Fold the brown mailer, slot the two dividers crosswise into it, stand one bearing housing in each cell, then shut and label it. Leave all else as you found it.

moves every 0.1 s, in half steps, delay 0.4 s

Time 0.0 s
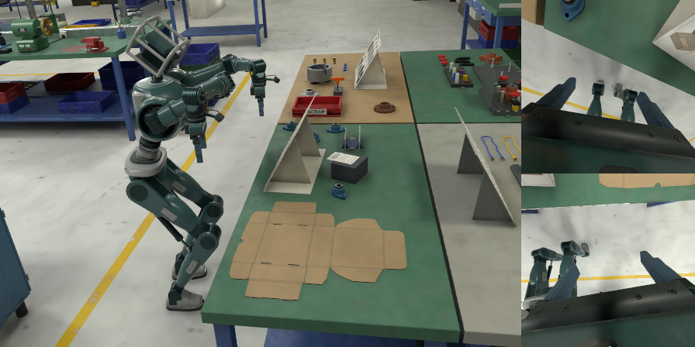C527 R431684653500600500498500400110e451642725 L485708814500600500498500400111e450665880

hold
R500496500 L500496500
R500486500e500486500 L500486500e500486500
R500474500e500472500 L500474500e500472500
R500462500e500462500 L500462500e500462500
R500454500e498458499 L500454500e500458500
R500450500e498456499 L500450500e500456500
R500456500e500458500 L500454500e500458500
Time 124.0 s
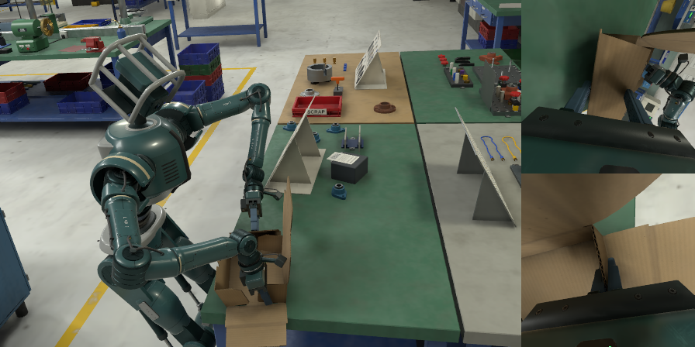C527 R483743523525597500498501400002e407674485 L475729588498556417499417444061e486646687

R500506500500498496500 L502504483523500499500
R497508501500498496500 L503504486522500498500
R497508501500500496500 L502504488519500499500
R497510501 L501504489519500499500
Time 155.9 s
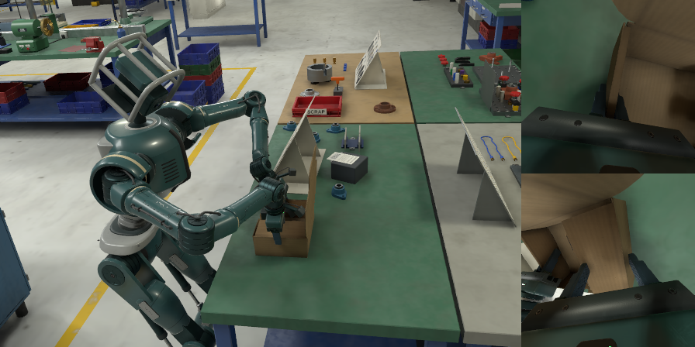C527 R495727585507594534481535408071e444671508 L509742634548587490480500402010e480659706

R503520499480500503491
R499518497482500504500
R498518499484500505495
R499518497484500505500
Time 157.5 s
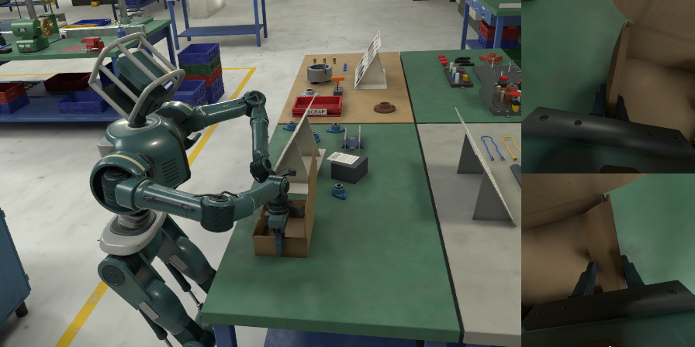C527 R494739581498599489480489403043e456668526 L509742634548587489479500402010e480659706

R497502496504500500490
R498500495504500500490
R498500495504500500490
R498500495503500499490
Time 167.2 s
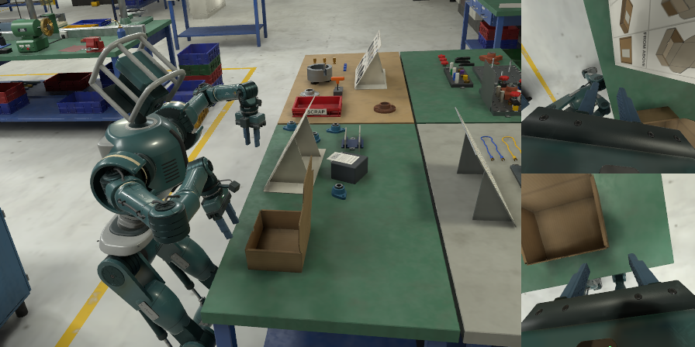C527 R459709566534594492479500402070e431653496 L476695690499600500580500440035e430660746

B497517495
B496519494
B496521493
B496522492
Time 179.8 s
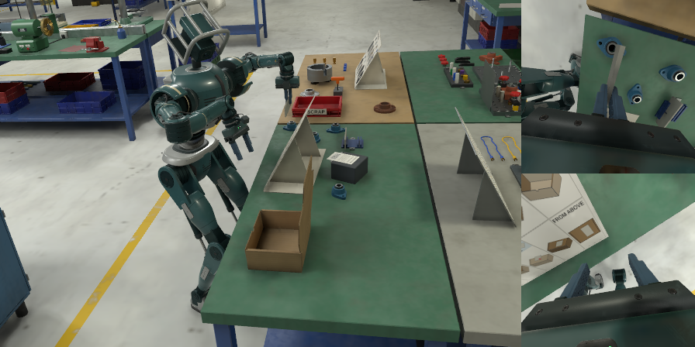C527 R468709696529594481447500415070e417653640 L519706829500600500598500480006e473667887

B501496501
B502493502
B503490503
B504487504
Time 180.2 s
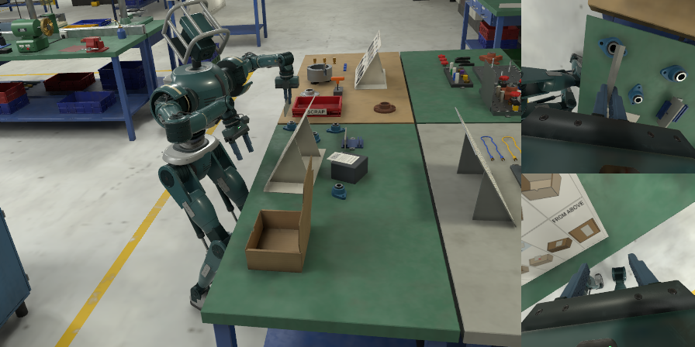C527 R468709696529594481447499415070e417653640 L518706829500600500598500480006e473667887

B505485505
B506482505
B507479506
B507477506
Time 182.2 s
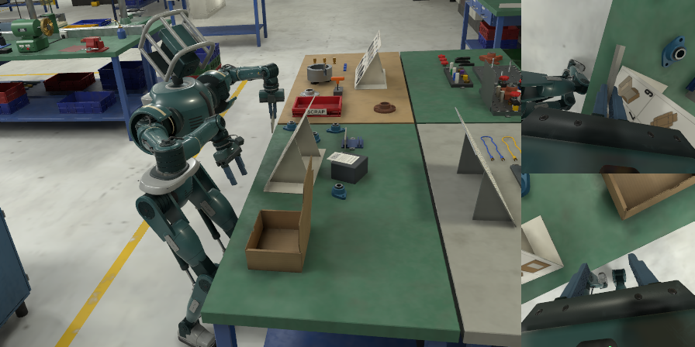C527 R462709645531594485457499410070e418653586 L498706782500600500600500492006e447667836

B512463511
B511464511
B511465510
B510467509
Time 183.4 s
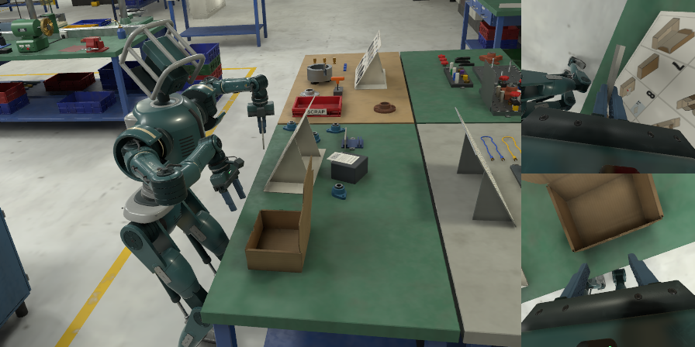C527 R463709602532594488466500406070e424653539 L485706743500600500600500501006e429667791

B504486504
B504488504
B503491503
B502495502
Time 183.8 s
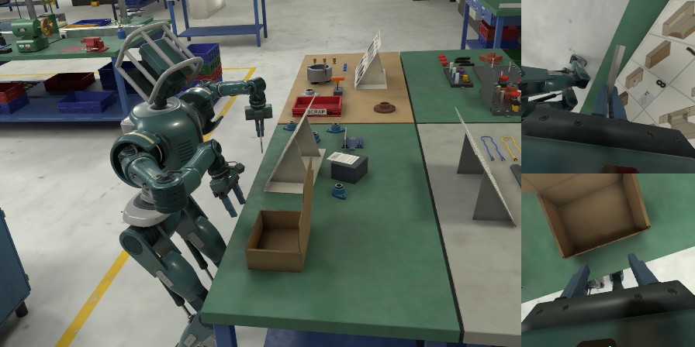C527 R463709594533594488467500405070e426653529 L483706735500600500600500503006e426667782

B501498500
hold
hold
hold
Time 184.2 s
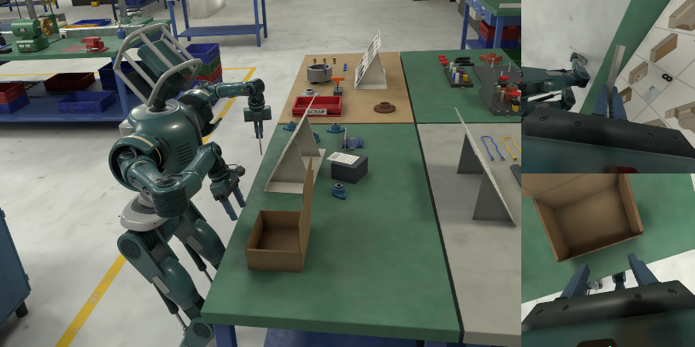C527 R464709590533594489468500405070e427653524 L482706731500600500600500504006e424667776

L513498468500506500500
L525494438500512500500
L531492428500514500500
L527492430498512499500
L514494428498510499500
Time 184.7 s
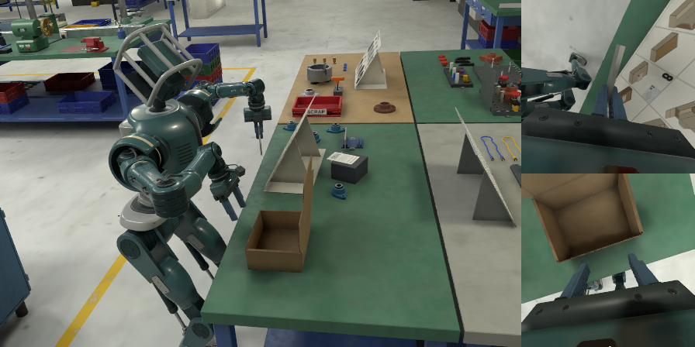C527 R464709589533594489468500405070e427653523 L482706730500600500600500504006e425667776

L503496420500508500500
L498498417500506500500
L497500418498506499500
L496502416497506501500
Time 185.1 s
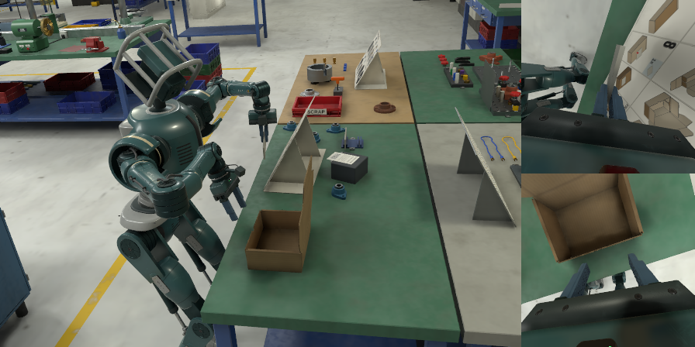C527 R464709589533594489468499405070e427653523 L488704716500600500600500495006e443662775

L495502413499506502500e591476443
L499506406500506500500
L503508403498506499500
L502510401498506499500
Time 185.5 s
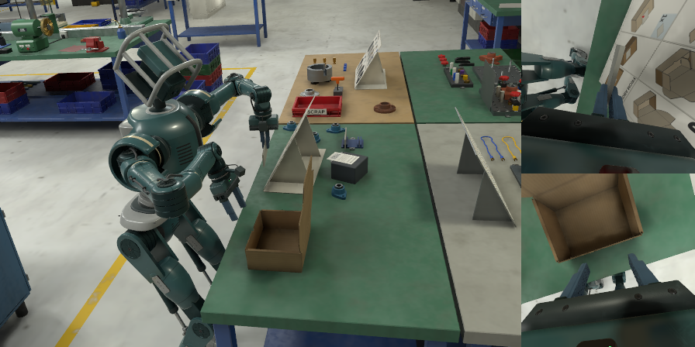C527 R464709589533594489468499405070e427653523 L488704698500600500599500489006e462658768

L503510399498506499500
L505510400498506499500
L506512403498506499500e553490399
L508514411
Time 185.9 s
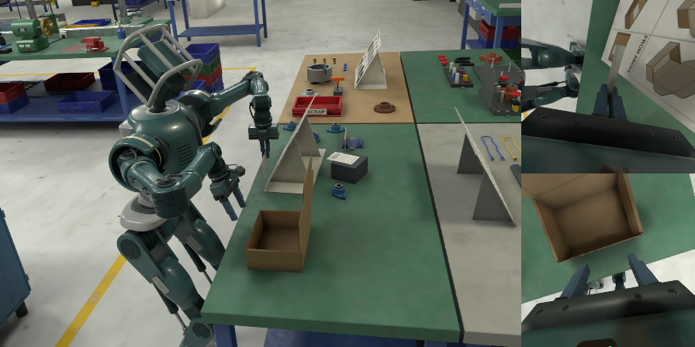C527 R464709589533594489468499405070e427653523 L488705678500600501599500485006e483653752

L510518419499502502500
L515520424499504502500
L515518424
L512518420498502499500
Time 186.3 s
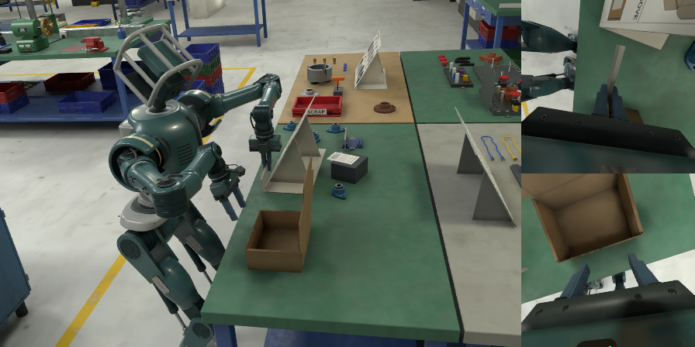C527 R464709589533594488468499405070e427653523 L489707656500600500598500480006e498651730

L512518415499502497500
L512516415
L513514418498502499500
L513518418
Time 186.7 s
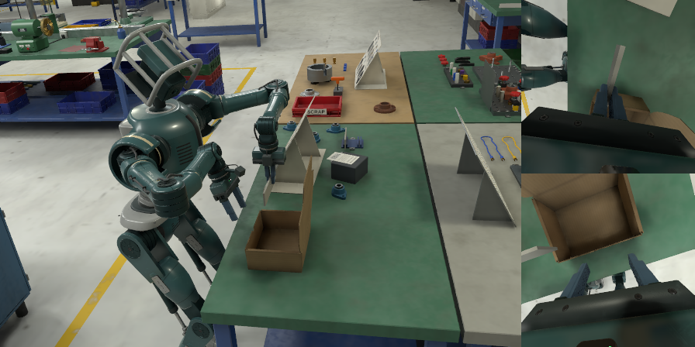C527 R464709589533594488468499405070e427653523 L491711638499600501598501478006e504652712

L513522418
L514522416500498500500
L516522417
L508524436498498499500
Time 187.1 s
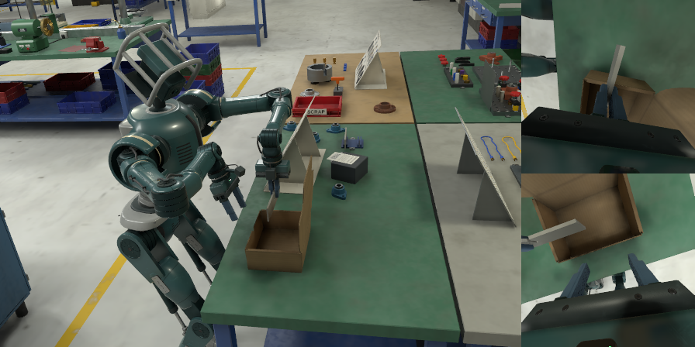C527 R464709589533594489468499405070e427652523 L494715620500600500597500477006e505655694

L503522458
L500512479
hold
hold
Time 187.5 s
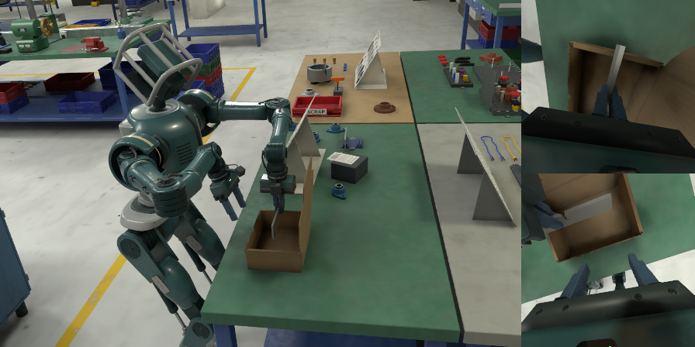C527 R464709589533594489468499405070e427652523 L497720601499600501597501478006e502658676

L502500501
L502506501
L501532503
L502560505
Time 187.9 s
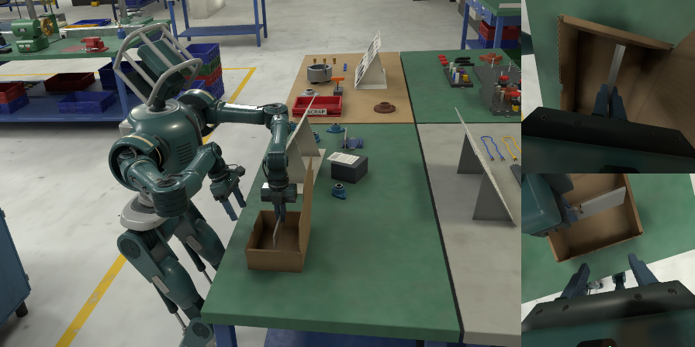C527 R464709589533594489468499405070e427652523 L497723595500600500598500478006e500660670

L501568503
L500562500
L498544499
L499526497
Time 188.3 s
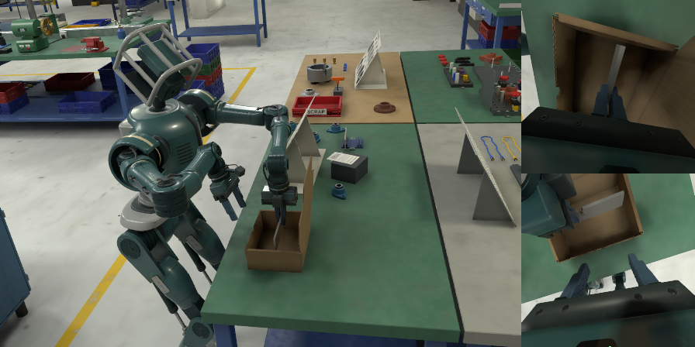C527 R464709589533594489468500405070e427653523 L497728596500600500598500478006e500662670

L499514497
L498516499
hold
hold
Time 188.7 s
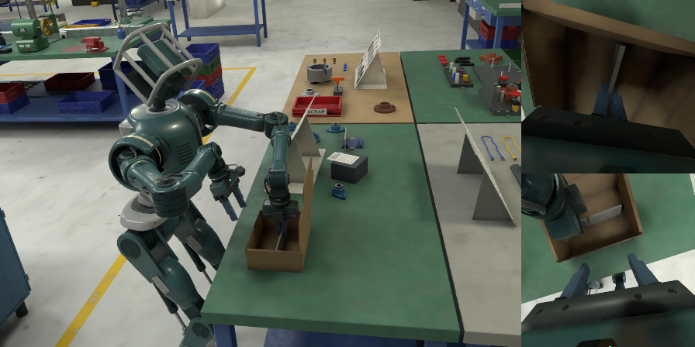C527 R464709589533594489468500405070e427653523 L497739596500600500598500478006e499669670

L500510500
L501502498500500500515
L501502498500500500509
L500500500
hold
L500496500500500500514
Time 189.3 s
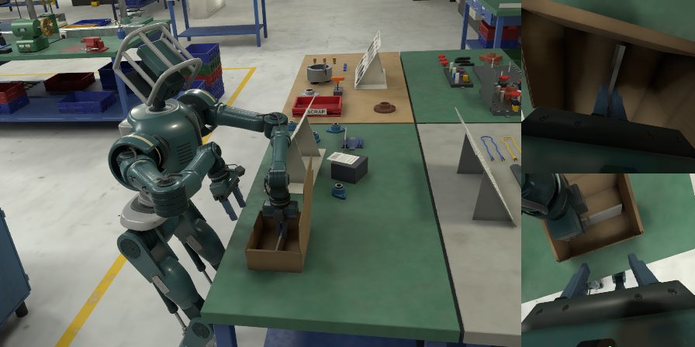C527 R463709590533594489468499405070e427653523 L497739596500600500598500478006e499669669

hold
L500492500500500500515
L502474501
L502452501
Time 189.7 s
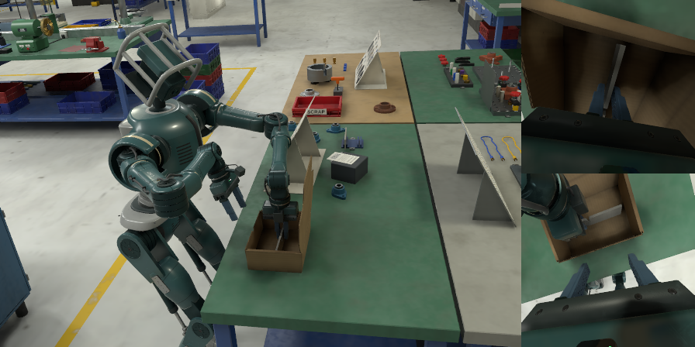C527 R464709589533594489468500405070e427653523 L497740596500600500598500478015e499669669

L499430502e505456503
L496422503
L497448501
L500484500
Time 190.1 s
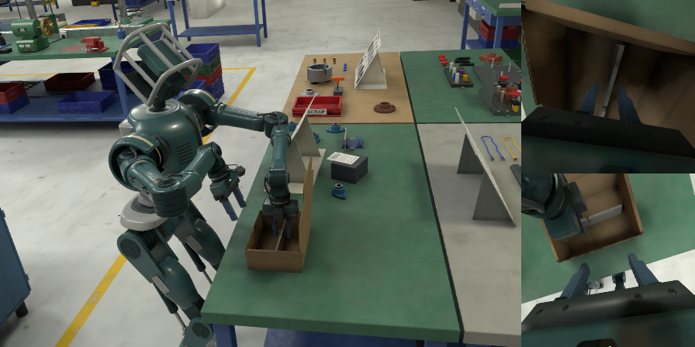C527 R464709589533594489468500405070e427652523 L497737596500600500598500478034e500668670

L500500500
hold
L497498505
L491482529
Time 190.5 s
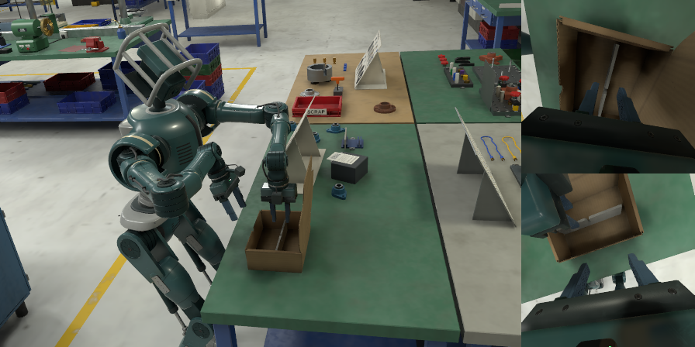C527 R464709589533594489468500405070e427653523 L497723596500600499598500478034e500659671

L484462553500502500500
L480452562
L481454563502502501500
L486462572
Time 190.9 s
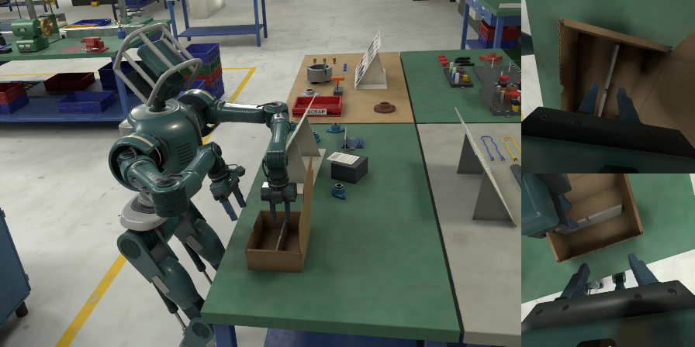C527 R464709589533594489468500405070e427653523 L497722596500600500598500478034e501659671

L488470585
L487474593
L487478593
L487478593500498500500
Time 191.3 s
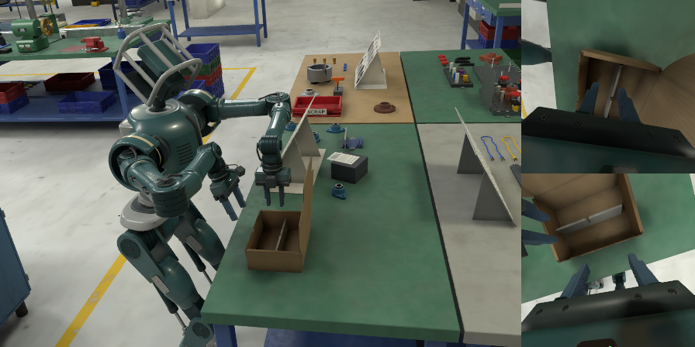C527 R464709589533594489468500405070e427653523 L493713609500600500597500477034e504654683

L486476595
L485476597502498501500
L485480597e471490594
L489488599e463496601
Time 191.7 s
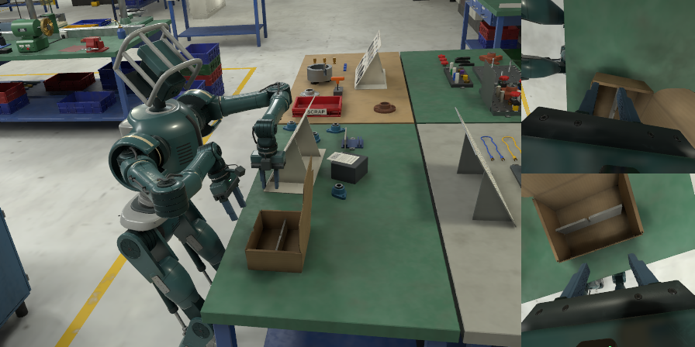C527 R464709589533594489468500405070e427653523 L490707628500600500597500477034e505650702

L494494602e454508605
L497498601e443514603
L498500599e433516600
L498498599e424518597
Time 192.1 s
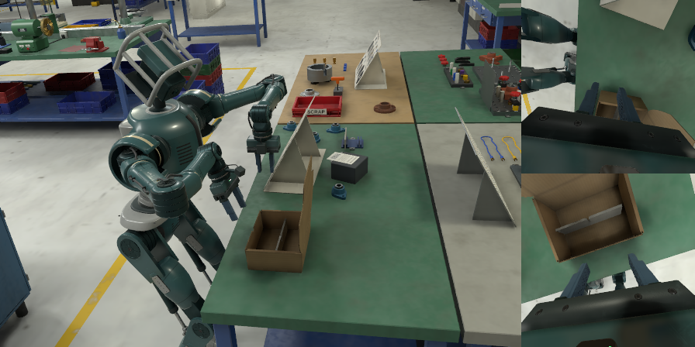C527 R464709589533594489468500405070e427653523 L487702649500600499598500478034e501649724

L497496592
L496498557
L498500520
hold
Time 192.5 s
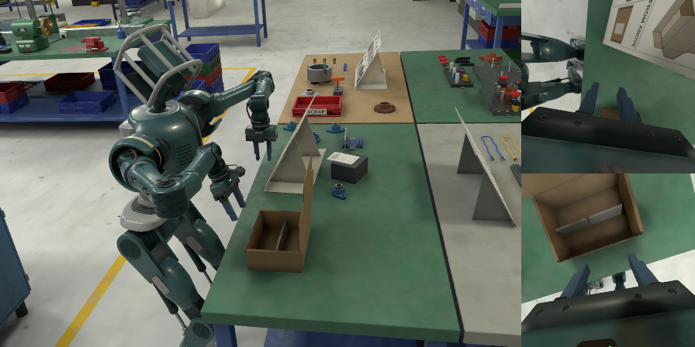C527 R464709589533594489468500405070e427653523 L486701672500600499598500478034e488651747

hold
hold
B500501500
B499503500
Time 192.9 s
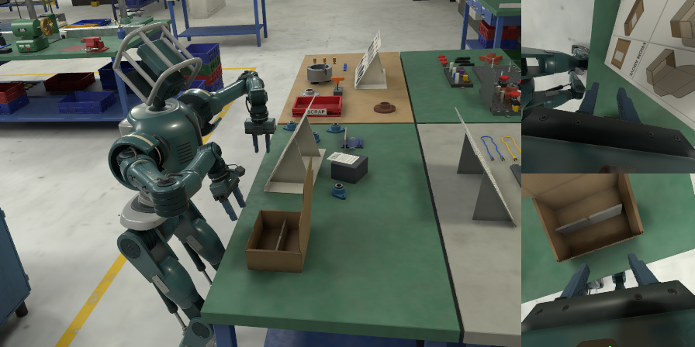C527 R464709589533594489468500405070e427652523 L485701685500600499598500478034e476654759

B499505500
B499508500
B499510500
B498512500
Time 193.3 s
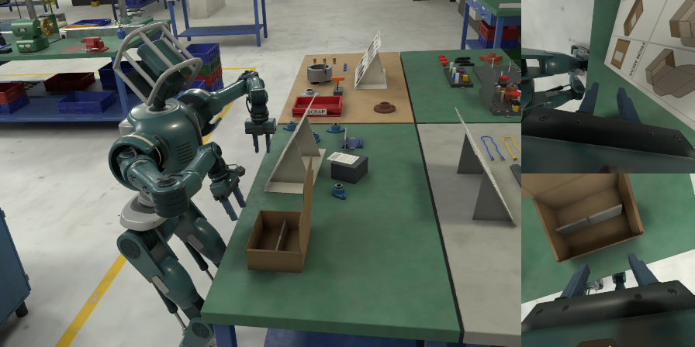C527 R464709590533594489468500405070e427652523 L485701685500600500598500478034e477654759

B497514500
B497516500
B497517500
B497519500
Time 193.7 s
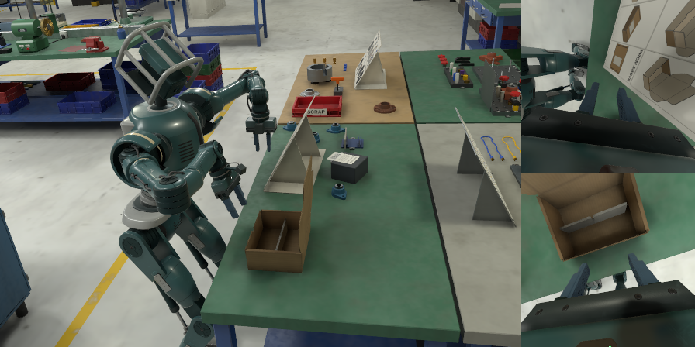C527 R464709593533594489468500405070e428652526 L486701688500600500598500478034e477654762

B496521500
B496524500
B496526500
B496527500
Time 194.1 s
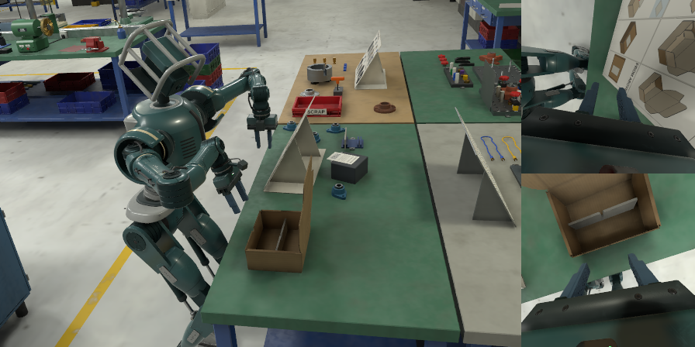C527 R466709601533594489468500405070e429652533 L487701696500600500598500478034e478654769

B495528500
B495529500
B495531500
B494533500
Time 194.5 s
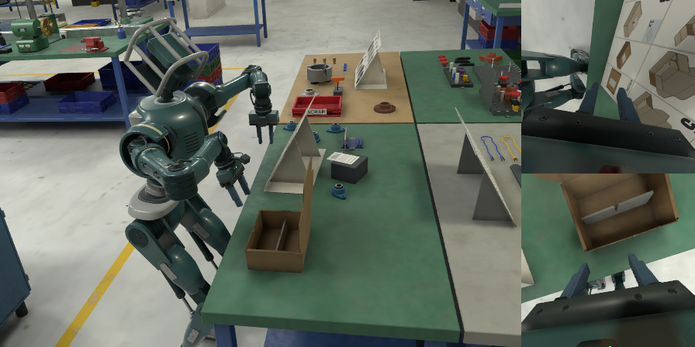C527 R468709611533594489468500405070e431652544 L489701706500600500598500478034e480654779

B494534499
B494535499
B494536500
B494537500
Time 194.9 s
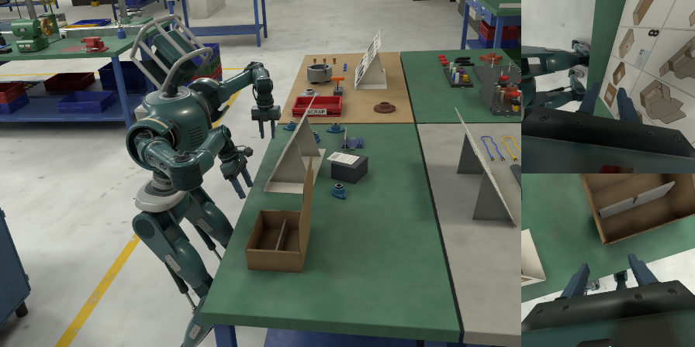C527 R470709625533594489468500405070e433652557 L491701720500600500598500478034e483654792

B493537500
B493538500
B493539500
B494539500
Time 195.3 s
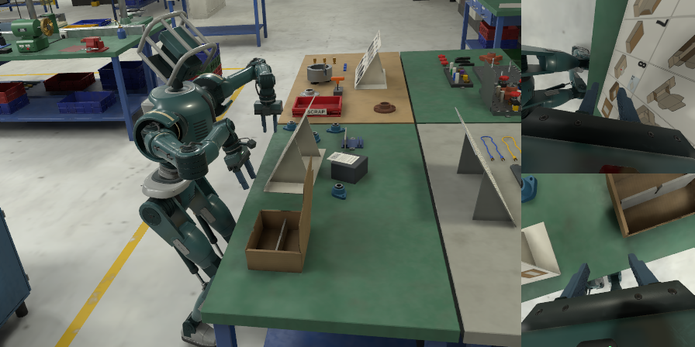C527 R473709640533594489468500405070e436652572 L494701735500600500598500478034e485654808

B494539500
B493540500
B493540500
B493540500
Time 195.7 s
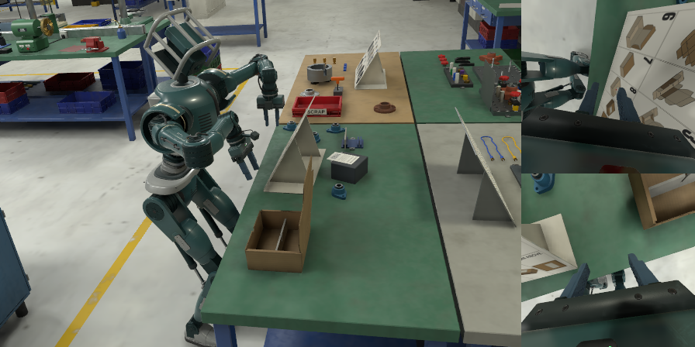C527 R475709657533594489468499405070e439652589 L497701752500600500598500478034e488654824

B493540500
B493539500
B493539500
B494538500
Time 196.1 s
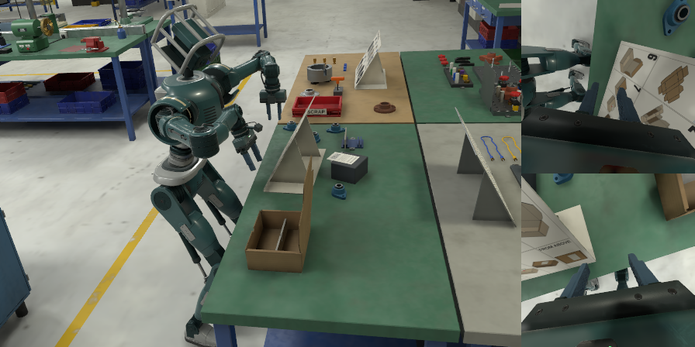C527 R479709675533594488468499405070e442652607 L500701770500600500598500478034e491654842

B494538500
B494537500
B494536500
B494535499
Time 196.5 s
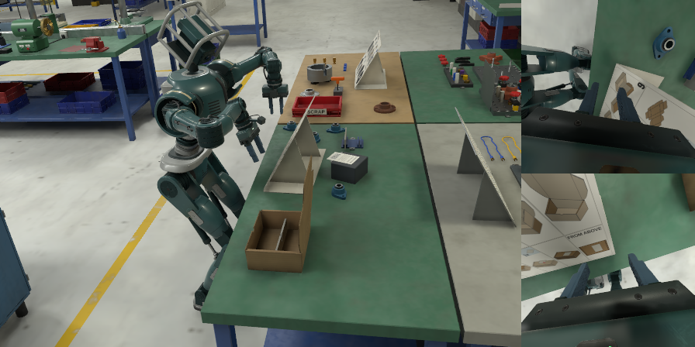C527 R482709692533594488468499405070e445652624 L503701787500600500598500478034e494654860

B494535499
B494533500
B494532500
B495530500
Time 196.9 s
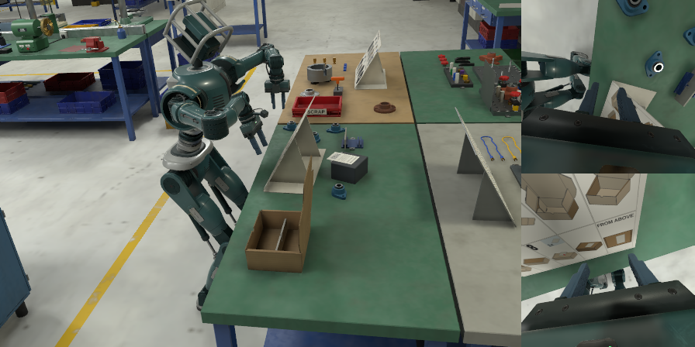C527 R485709709533594489468499405070e448652640 L506701804500600500598500478034e497654876

B495529500
B495528500
B495526500
B496524500
